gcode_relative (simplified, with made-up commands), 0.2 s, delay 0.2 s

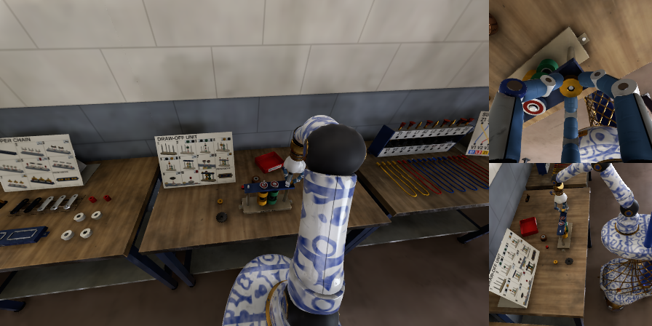R 508 -107 1039, 0 1 -100, -90 -43 0, 22, tips 0 -18 145, 17 9 145, -17 11 145. Base. Camera 23 144 1622, 73 -6 -68, -8 -100 0

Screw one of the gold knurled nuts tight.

G91 G1 X-0.1 Y-0.7 Z-0.1 A0.0 B0.0 C-0.2 S7.8
